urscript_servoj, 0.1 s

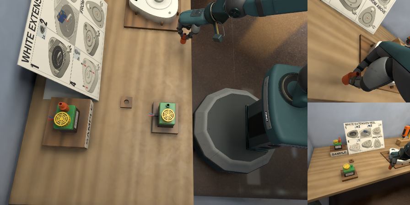R joints 20 2 128 13 0, 495 -142 72, 0 0 -100, 94 -34 0, 0, tips 15 36 124, 16 58 125, 7 45 63. Torso joints 480. Camera 604 366 769, -3 -32 -95, -99 -11 7
servoj([0.3474, 0.0372, 2.2358, 0.2259, -0.0053])
rq_move(254)
set_thumb([0.015, 0.036, 0.124])
set_index([0.016, 0.058, 0.125])
set_middle([0.007, 0.045, 0.063])
set_torso([0.480])

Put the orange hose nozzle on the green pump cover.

servoj([0.3157, 0.0181, 2.2474, 0.2242, -0.0008])
set_thumb([0.016, 0.046, 0.121])
set_index([0.018, 0.049, 0.122])
